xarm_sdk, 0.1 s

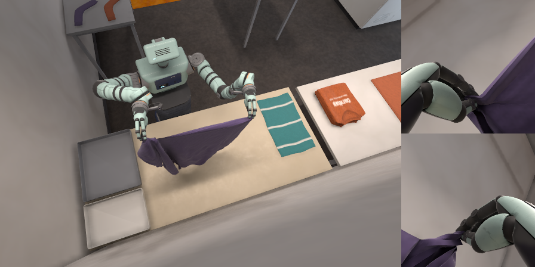R 625 -223 752, 91 -25 -33, 31 -11 94, 0, tips 10 43 101, 19 44 105, 3 44 104. L 673 227 671, 86 -32 -39, -37 14 -92, 0, tips 12 -39 101, 19 -48 105, 3 -47 105. Base. Camera 911 -134 1430, -30 16 -94, 39 92 3
right.set_servo_cartesian([624.7, -223.2, 751.7, 109.4, -1.4, 74.1])
right.set_gripper_position(0)
right.move_thumb(10.0, 43.1, 100.7)
right.move_index(19.4, 44.2, 105.1)
right.move_middle(3.2, 44.1, 103.8)
left.set_servo_cartesian([673.5, 227.0, 670.7, -113.1, 0.5, -110.4])
left.set_gripper_position(0)
left.move_thumb(12.0, -39.2, 101.2)
left.move_index(18.6, -47.6, 104.7)
left.move_middle(3.0, -47.4, 104.7)
base.move(0.0, 0.0, 0.0)

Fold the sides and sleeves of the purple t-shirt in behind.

right.set_servo_cartesian([645.5, -218.4, 748.6, 107.4, -1.1, 80.2])
right.move_thumb(16.9, 66.3, 85.5)
right.move_index(15.4, 23.6, 93.8)
right.move_middle(4.1, 34.8, 98.7)
left.set_servo_cartesian([693.8, 233.5, 678.6, -111.0, 0.5, -108.4])
left.move_thumb(17.1, -62.9, 87.0)
left.move_index(16.1, -26.3, 93.4)
left.move_middle(4.0, -36.7, 99.0)
